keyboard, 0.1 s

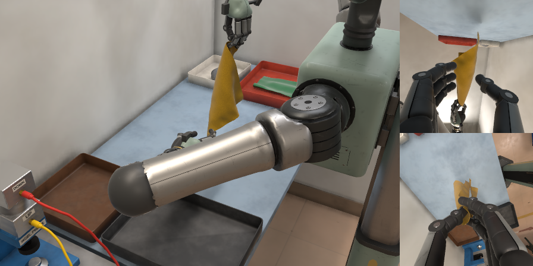R 113 508 1261, 0 100 0, 63 0 -77, 0, tips 0 -6 145, 23 -5 144, 0 10 149, -23 0 145. L 5 748 1075, 41 19 89, -91 0 42, 37, tips 0 27 145, 23 -27 147, 0 -27 147, -23 -27 146. Base. Camera 933, 0 56 83, 100 0 0

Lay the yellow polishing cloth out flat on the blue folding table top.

R> a1 f1 e3 L> w2 q1 z3
